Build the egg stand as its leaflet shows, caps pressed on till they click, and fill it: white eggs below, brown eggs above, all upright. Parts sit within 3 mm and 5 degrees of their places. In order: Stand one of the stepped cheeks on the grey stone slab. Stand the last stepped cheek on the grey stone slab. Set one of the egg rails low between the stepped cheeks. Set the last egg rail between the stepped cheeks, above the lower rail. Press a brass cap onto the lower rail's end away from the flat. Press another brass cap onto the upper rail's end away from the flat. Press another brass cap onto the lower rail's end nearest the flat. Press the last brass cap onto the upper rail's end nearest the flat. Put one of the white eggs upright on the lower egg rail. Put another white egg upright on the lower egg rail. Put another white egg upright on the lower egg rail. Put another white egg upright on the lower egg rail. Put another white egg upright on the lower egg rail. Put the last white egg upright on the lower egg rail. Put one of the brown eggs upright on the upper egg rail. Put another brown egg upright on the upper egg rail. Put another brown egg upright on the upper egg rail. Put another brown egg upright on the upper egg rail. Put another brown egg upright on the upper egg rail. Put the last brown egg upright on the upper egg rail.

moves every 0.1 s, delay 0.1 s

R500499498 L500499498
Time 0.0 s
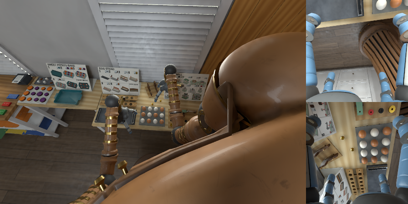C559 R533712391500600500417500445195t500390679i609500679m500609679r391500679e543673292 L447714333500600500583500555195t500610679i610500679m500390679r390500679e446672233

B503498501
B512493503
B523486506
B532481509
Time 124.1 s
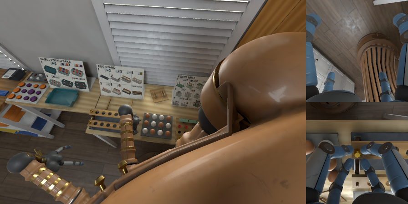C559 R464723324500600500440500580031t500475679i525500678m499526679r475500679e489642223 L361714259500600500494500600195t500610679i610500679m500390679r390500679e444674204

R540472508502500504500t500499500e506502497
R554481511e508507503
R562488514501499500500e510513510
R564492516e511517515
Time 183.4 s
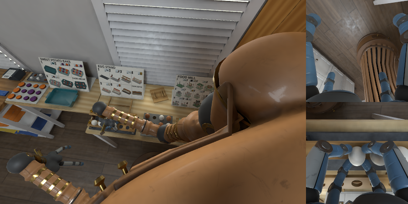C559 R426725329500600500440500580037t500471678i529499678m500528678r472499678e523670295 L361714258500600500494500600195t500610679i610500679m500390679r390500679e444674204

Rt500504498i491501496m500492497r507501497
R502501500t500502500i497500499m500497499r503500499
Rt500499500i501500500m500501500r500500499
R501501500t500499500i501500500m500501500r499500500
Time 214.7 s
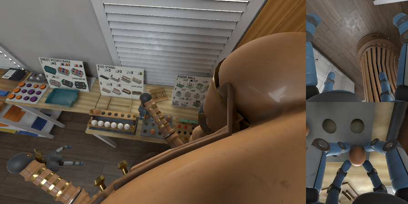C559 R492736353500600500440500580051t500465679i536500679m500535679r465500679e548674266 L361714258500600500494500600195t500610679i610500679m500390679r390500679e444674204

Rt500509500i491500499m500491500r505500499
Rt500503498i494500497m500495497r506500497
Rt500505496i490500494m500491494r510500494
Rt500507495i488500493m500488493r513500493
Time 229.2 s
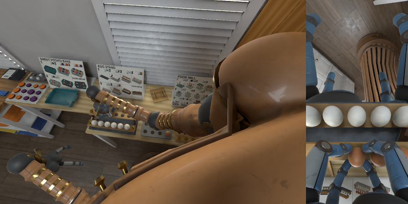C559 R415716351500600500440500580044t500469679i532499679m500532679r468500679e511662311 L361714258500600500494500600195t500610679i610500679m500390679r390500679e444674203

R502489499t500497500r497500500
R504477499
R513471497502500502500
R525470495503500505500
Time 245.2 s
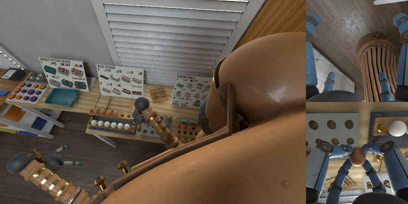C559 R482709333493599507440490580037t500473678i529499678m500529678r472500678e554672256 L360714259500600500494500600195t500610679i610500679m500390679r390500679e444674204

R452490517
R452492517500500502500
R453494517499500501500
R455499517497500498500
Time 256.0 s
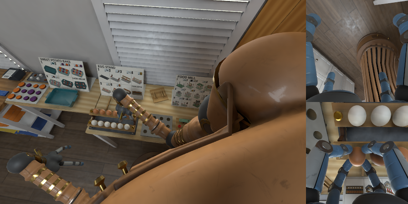C559 R455715346500600500439500579037t500472678i528500678m500529678r472500678e536673286 L361714258500600500494500600195t500610679i610500679m500390679r390500679e444674204

Rt500499500i501500500m500502500r499500500
Rt500498500i502500500m500502500r498500500
Rt500498500i502500500m500502500r498500500
Rt500497500i503500500m500503500r497500500
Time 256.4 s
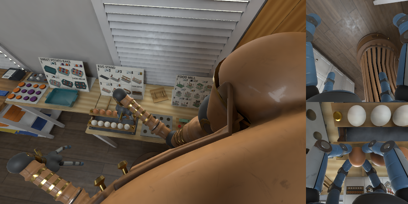C559 R455716346500600500440500580041t500470678i531500679m500531678r470500678e536673286 L361714258500600500494500600195t500610679i610500679m500390679r390500679e444674204

hold
Rt500498500i503500500m500503500r497500500
hold
Rt500498500
Rt500499501m500501501e501500505
Rt500499501r499500501
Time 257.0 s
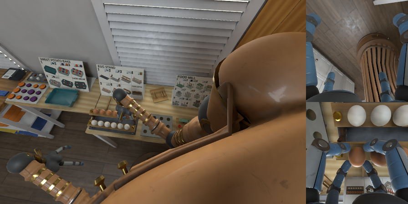C559 R455716346500600500440500580049t500465678i535500679m500535678r466500678e536673286 L361714258500600500494500600195t500610679i610500679m500390679r390500679e444674204

hold
hold
Re502499505
hold
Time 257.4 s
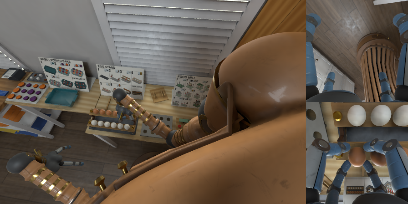C559 R455716346500600500440500580051t500465679i535500679m500535679r465500679e536673287 L361714258500600500494500600195t500610679i610500679m500390679r390500679e444674204

hold
Re502500506
hold
hold
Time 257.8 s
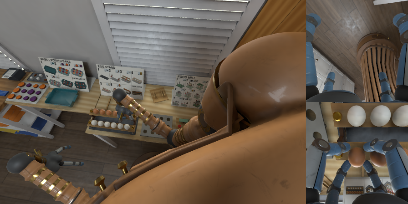C559 R455716346500600500440500580051t500465679i535500679m500535679r465500679e537673288 L361714258500600500494500600195t500610679i610500679m500390679r390500679e444674204

Re503499507
hold
Re504499508
hold
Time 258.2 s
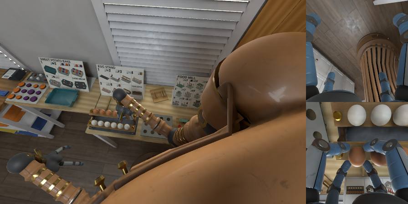C559 R455716346500600500440500580051t500465679i535500679m500535679r465500679e539673290 L361714258500600500494500600195t500610679i610500679m500390679r390500679e444674204

Re504499509
hold
Re506499511
Re507498514
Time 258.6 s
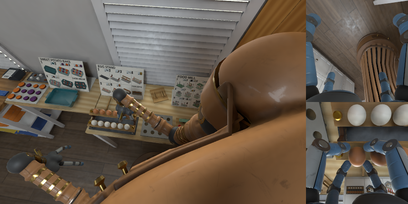C559 R455716346500600500440500580051t500465679i535500679m500535679r465500679e540673292 L361714258500600500494500600195t500610679i610500679m500390679r390500679e444674204

Re507498514
Re507497515
Re508497517
Re509496519
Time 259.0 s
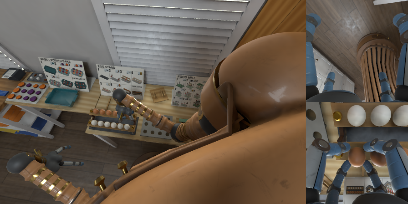C559 R455716346500600501440500580051t500465679i535500679m500535679r465500679e543672297 L361714258500600500494500600195t500610679i610500679m500390679r390500679e444674204

Re510495521
Re510494522
Re510494523
Re510493524
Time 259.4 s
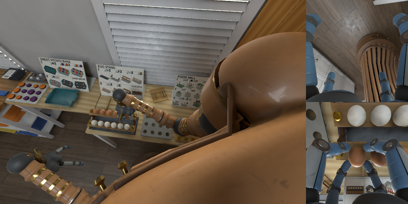C559 R455716346500600501440500580051t500465679i535500679m500535679r465500679e548670305 L361714258500600500494500600195t500610679i610500679m500390679r390500679e444674204

Re510492524
Re509491525
Re509490525
Re508489525
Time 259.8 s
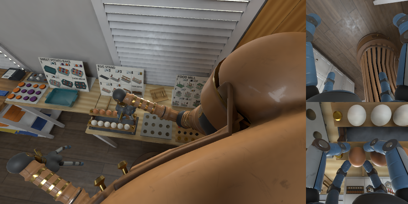C559 R455716346500600501440500580051t500465679i535500679m500535679r465500679e552667315 L361714258500600500494500600195t500610679i610500679m500390679r390500679e444674204

Re507488525
Re507487525
Re506486526
Re505486526
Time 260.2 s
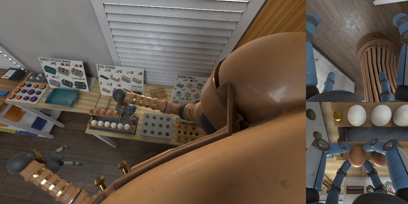C559 R455716346500600501440500580051t500465679i535500679m500535679r465500679e556662325 L361714258500600500494500600195t500610679i610500679m500390679r390500679e444674204

Re504485525
Re504484525
Re503483525
Re502482524
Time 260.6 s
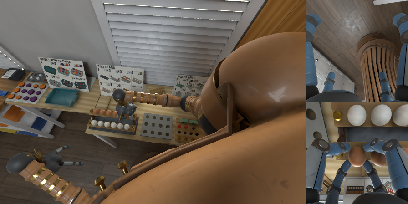C559 R455716346500600501440500580051t500465679i535500679m500535679r465500679e558655337 L361714258500600500494500600195t500610679i610500679m500390679r390500679e444674203

Re501481524
Re500481524
Re499480524
Re498479523
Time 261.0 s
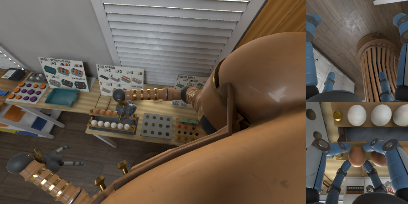C559 R455716346500600501440500580051t500465679i535500679m500535679r465500679e559647347 L361714258500600500494500600195t500610679i610500679m500390679r390500679e444674203

Re497479522
Re496478522
Re495477522
Re494477521
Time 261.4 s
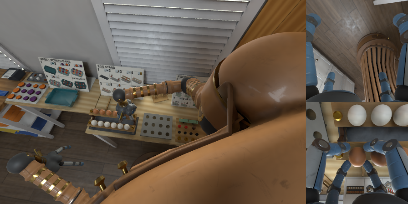C559 R455716346500600501440500580051t500465679i535500679m500535679r465500679e558638357 L361714258500600500494500600195t500610679i610500679m500390679r390500679e444674203

R501494499e495479517
R500483499e497484512
R499471494501499502500e500489508
R499461483502499504500e503492506
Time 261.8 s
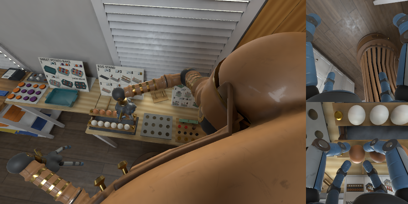C559 R455711345500600501440499580051t500465679i535500679m500535679r465500679e557629364 L361714258500600500494500600195t500610679i610500679m500390679r390500679e444674203

R499458473502500504500e497487509
R497464467e486489509
R496473468499500499500
R496485475497500496500
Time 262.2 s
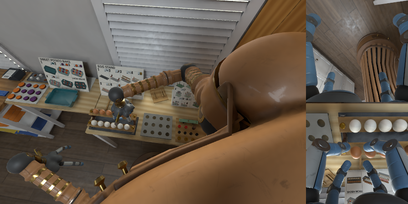C559 R453694334495600503440494580051t500465679i535500679m500535679r465500679e555624368 L361714258500600500494500600195t500610679i610500679m500390679r390500679e444674203

R497494484497500495500
hold
hold
hold
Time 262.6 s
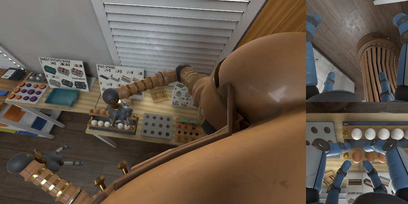C559 R453692328500600500440500580051t500465679i535500679m500535679r465500679e549625368 L361714258500600500494500600195t500610679i610500679m500390679r390500679e444674203

hold
hold
hold
hold
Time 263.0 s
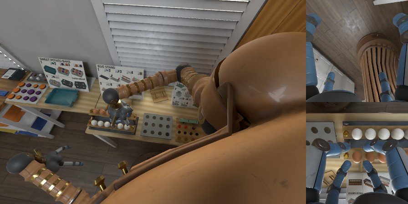C559 R453692328500600500440500580051t500465679i535500679m500535679r465500679e549625368 L361714258500600500494500600195t500610679i610500679m500390679r390500679e444674203

hold
hold
hold
hold
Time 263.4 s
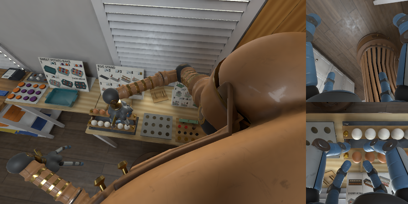C559 R453692328500600500440500580051t500465679i535500679m500535679r465500679e549625368 L361714258500600500494500600195t500610679i610500679m500390679r390500679e444674203

hold
hold
hold
hold
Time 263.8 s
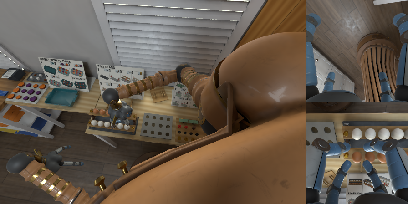C559 R453692328500600500440500580051t500465679i535500679m500535679r465500679e549625368 L361714258500600500494500600195t500610679i610500679m500390679r390500679e444674203

done
